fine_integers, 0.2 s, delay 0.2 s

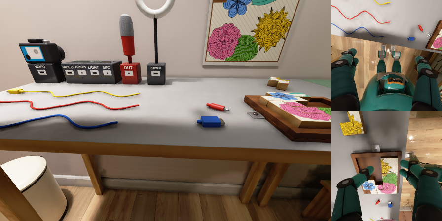R 351 -363 858, 0 1 -100, -99 12 0, 57, tips 0 -37 146, 12 36 146, -12 36 147. L 368 49 1020, 0 0 -100, 0 -100 0, 126, tips 0 75 145, 12 -74 147, -12 -74 147. Base. Camera 183 -6 909, 89 -6 -45, -7 -100 0
35114,-36297,85755,-20831,23457,107,5656,0,-3734,14575,1152,3642,14639,-1151,3622,14677,36835,4903,101980,31411,-3,-7,12610,0,7515,14544,1152,-7410,14652,-1151,-7410,14652,0,0,0

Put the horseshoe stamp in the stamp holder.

37460,-41991,86183,-21040,23322,88,4432,0,-2862,14426,1151,2940,14543,-1151,2917,14580,36846,4881,101997,31413,-2,-2,12610,0,7515,14544,1152,-7410,14652,-1151,-7410,14652,14,-12,1
